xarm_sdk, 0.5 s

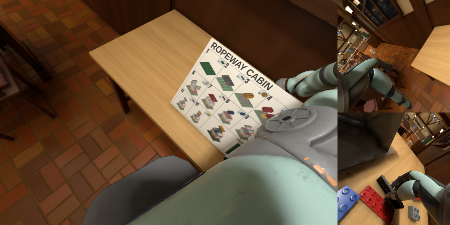R 246 -602 728, 0 0 -100, 93 37 0, 8, tips 13 35 105, 18 58 105, 3 54 106. L 468 3 1179, 0 0 -100, -100 0 0, 81, tips 13 10 103, 18 -89 104, 3 -90 105. Base. Head -30 55. Camera 155 -39 1278, 32 -29 -90, -49 -87 10
right.set_servo_cartesian([245.9, -601.8, 728.0, -179.9, 0.1, 111.6])
right.set_gripper_position(88)
right.move_thumb(13.1, 34.7, 105.1)
right.move_index(17.8, 57.6, 105.3)
right.move_middle(3.4, 53.7, 105.8)
left.set_servo_cartesian([467.8, 2.8, 1178.7, -179.9, 0.1, -89.9])
left.set_gripper_position(850)
left.move_thumb(12.7, 10.3, 103.3)
left.move_index(17.8, -89.0, 104.3)
left.move_middle(3.4, -89.5, 105.2)
base.move(0.0, 0.0, 0.0)
head.move(-30.0, 55.0)

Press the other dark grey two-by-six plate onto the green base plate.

right.set_servo_cartesian([246.9, -600.6, 727.8, -179.9, 0.1, 111.1])
right.set_gripper_position(0)
right.move_thumb(15.0, 52.8, 97.6)
right.move_index(16.9, 47.7, 102.3)
right.move_middle(3.3, 47.4, 102.7)
left.set_servo_cartesian([468.0, 2.8, 1178.6, -179.9, 0.1, -90.0])
base.move(0.1, 0.0, 0.0)
head.move(-29.9, 54.9)
